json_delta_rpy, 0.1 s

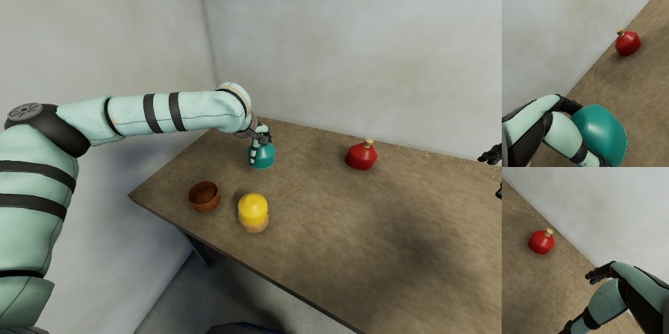R 477 -355 200, 0 1 -100, 93 -38 0, 81, tips 13 -10 103, 18 89 104, 3 89 105. L 574 82 122, 2 -2 -100, -95 32 -3, 81, tips 12 8 104, 18 -87 105, 3 -83 106. Base. Head 12 32. Camera 192 18 436, 69 18 -70, 20 -98 -5

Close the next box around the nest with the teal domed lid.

{"left": {"position": {"x": -21.9, "y": -0.9, "z": 6.6}, "rotation": {"roll": 0.1, "pitch": -0.3, "yaw": -0.3}, "grip": 0.82}}
